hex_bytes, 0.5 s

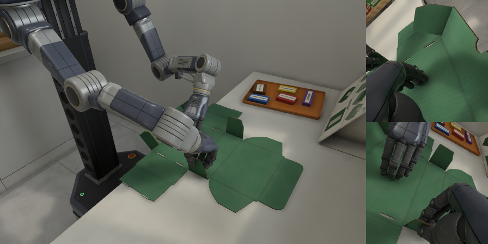R 11 511 537, -10 99 10, 67 -1 75, 0, tips 15 39 124, 22 50 124, 5 53 126, -13 54 123, -28 49 109. L 7 549 723, 1 100 -1, 47 1 89, 87, tips 14 3 125, 21 -98 126, 4 -100 125, -12 -100 122, -27 -98 105. Base. Camera 565, -2 57 82, 100 4 0

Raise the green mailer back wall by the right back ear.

9B481B80281A5317EEFFF8008008008008008008008008008008008008008008007FC801802800800800121800800800800800800800800800800800800800800800800800800
